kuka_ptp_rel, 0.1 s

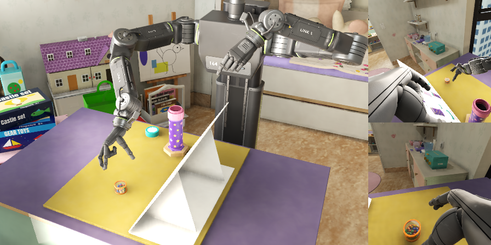R joints 95 34 -121 77 49 -35 127, 704 -189 98, 33 48 -81, 78 -63 -5, 81, tips 12 -10 103, 20 88 105, 5 89 105, -8 34 55, -18 33 50. L joints 111 55 -80 117 97 -65 67, 465 86 386, -11 -49 -87, -98 20 1, 38, tips 12 -5 104, 13 -74 105, 5 -37 62, -9 -34 55, -19 -33 49. Torso joints 698. Base. Camera 1560 408 868, -79 -33 -52, -39 92 0

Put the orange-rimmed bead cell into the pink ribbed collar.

R: PTP_REL {A1 -0.24, A2 -0.19, A3 0.17, A4 -0.33, A5 -0.15, A6 -0.08, A7 0.16}
